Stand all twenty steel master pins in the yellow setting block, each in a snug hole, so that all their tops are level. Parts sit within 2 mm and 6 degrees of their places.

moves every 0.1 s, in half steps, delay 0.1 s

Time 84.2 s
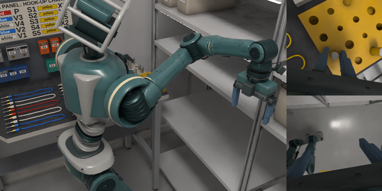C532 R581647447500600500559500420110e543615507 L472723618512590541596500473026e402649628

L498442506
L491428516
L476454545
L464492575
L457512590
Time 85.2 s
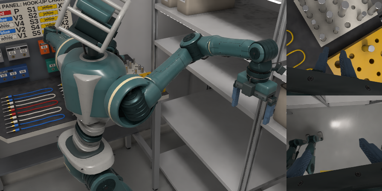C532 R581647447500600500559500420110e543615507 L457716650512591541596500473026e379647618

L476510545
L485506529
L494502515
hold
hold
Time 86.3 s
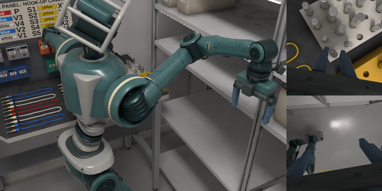C532 R581647447500600500559500420110e543615507 L452723659512590541596500473026e378647617

hold
hold
L500498500500500500474
hold
L499500502
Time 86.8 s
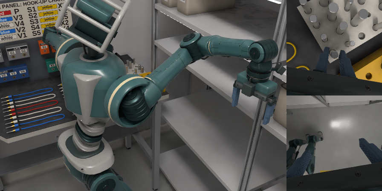C532 R581647447500600500559500420110e543615507 L452726659512590541596500473019e379647618

hold
hold
hold
L500488500
L500472500
L504446499
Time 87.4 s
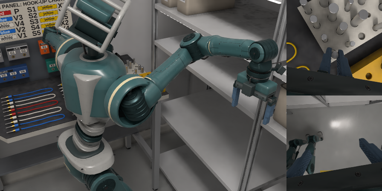C532 R581647447500600500559500420110e543615507 L452725659512590541596500473014e378647617

L509430496
L535442481
L563468464
L579492456
Re500500500 L582508453e576494539
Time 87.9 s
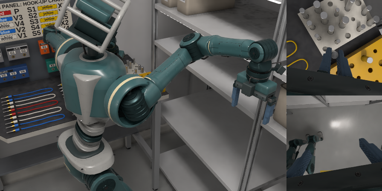C532 R581647447500600500559500420110e543615507 L460711655512590541596500473014e381646619

L580512453
L578510454
L569512456
L558510465
L541506474
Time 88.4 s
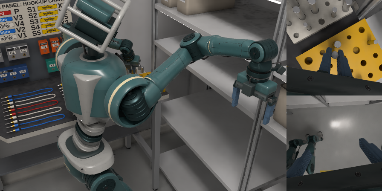C532 R581647447500600500559500420110e543615507 L481714642512590541596500473014e402646628

L525502484
L512502493
hold
hold
hold
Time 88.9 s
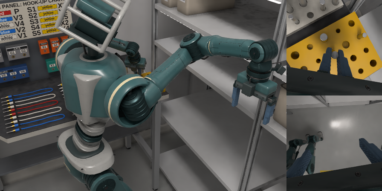C532 R581647447500600500559500420110e543615507 L488715639512590541596500473014e410646629

hold
L501502498
L501506498
L499508498
L498508499
L500508500
L502510501
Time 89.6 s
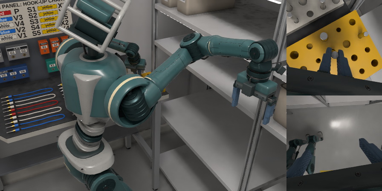C532 R581647447500600500559500420110e543615507 L488717638512590541596500473014e410647629

L500520500
L500526500
L500524500
L500520500500500500515e510500501
L500512500500500500512
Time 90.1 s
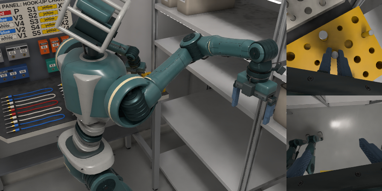C532 R581647447500600500559500420110e543615507 L488722638512590541596500473014e411649629

L500502500
hold
hold
hold
L500486500
L499468502
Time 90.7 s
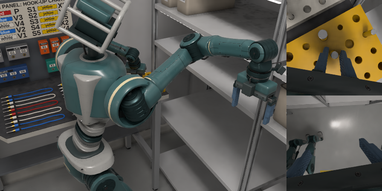C532 R581647447500600500559500420110e543615507 L488723638512590541596500473026e412648630

L496442507
L491428516500500500507
L478456546
L466494573
L458516588
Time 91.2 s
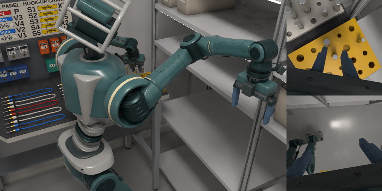C532 R581647447500600500559500420110e543615507 L485710643512590541596500473033e406645629

L455520589
L455522589
L458522586
L465518577e490498499
L470512566
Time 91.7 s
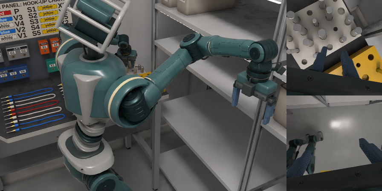C532 R581647447500600500559500420110e543615507 L473716667512591541596500473033e397647626

L478506546
L486506527
L494502515
hold
hold
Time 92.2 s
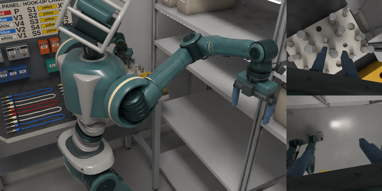C532 R581647447500600500559500420110e543615507 L468718678512590541596500473033e396646626

hold
L502516499
L502532499
L502538499
L501532498
L501518498
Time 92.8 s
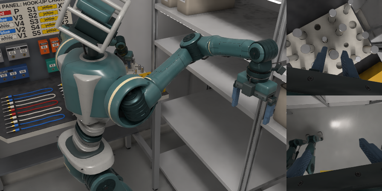C532 R581647447500600500559500420110e543615507 L469723678512590541596500473033e398648627

hold
L500500500
L500500500500500500467
hold
L498500499
hold
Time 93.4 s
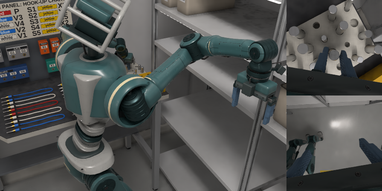C532 R581647447500600500559500420110e543615507 L469726678512590541596500473022e398648627

hold
hold
hold
L499484502
L499462502
L500432500
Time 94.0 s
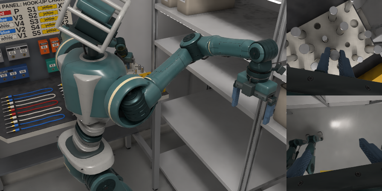C532 R581647447500600500559500420110e543615507 L468723678512590541596500473020e398648627

L507414492
L533432466
L559464440e531488507
L573492428e549488512
L576506424
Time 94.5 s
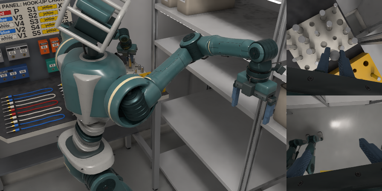C532 R581647447500600500559500419110e543615507 L477708669512590541596500473020e398645627

L576512424
L579512423
L577510422
L575510422e580498503
L575512422
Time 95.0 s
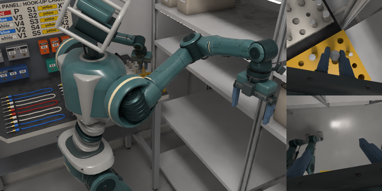C532 R581647447500600500559500420110e543615507 L498711648512590541596500473020e417645630

L574512424
L566510432
L556508443
L541504460
L526502474
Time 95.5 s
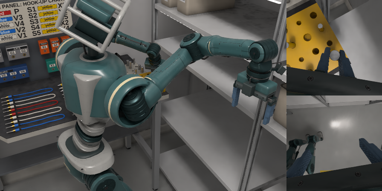C532 R581647447500600500559500420110e543615507 L516714630511590541596500473020e438646628

L512500489
L503500497
hold
hold
L500504500
L500508500
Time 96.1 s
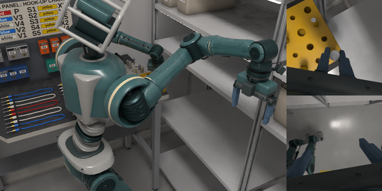C532 R581647447500600500559500420110e543615507 L519715628512590541596500473020e442647627

L500510500
L500508500
L500508500
L498510499
L498518499
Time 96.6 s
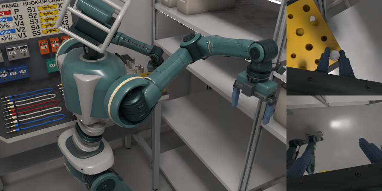C532 R581647447500600500559500420110e543615507 L519717628512590541596500473020e443648627

L498526499e507506498
L500524500
L500518500500500500515
L500510500500500500512
hold
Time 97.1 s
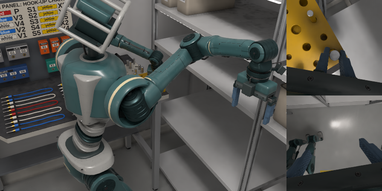C532 R581647447500600500559500420110e543615507 L519723628512590541596500473027e444650627

L501502498
hold
L500500500
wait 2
L500484500
L500466500
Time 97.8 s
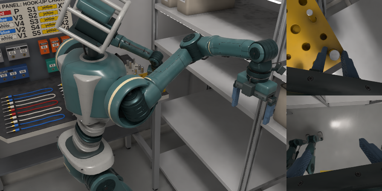C532 R581647447500600500559500420110e543615507 L519723628512590541596500473032e444650627

L496440505
L490424512500500500497
L474438538500500500507
L456466564
L446494580e432490512
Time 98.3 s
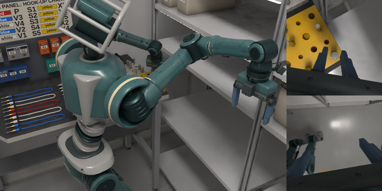C532 R581647447500600500559500420110e543615507 L516708632512590541596500473029e438644628

L444510586
L444516586
L442518583
L442516585
L444514586
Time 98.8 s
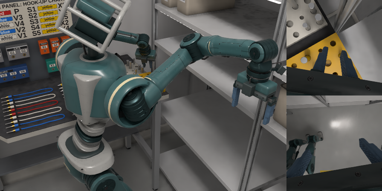C532 R581647447500600500559500420110e543615507 L500710654512590541596500473029e420644630

L444514584
L445516582
L445518582e475500499
L444518584
L449514577
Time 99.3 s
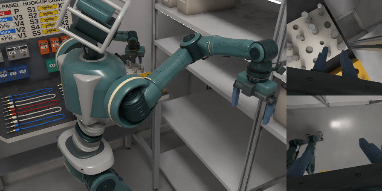C532 R581647447500600500559500420110e543615507 L485715677512591541596500473029e410646629

L457514562
L471510544
L484506527
L492502512
hold
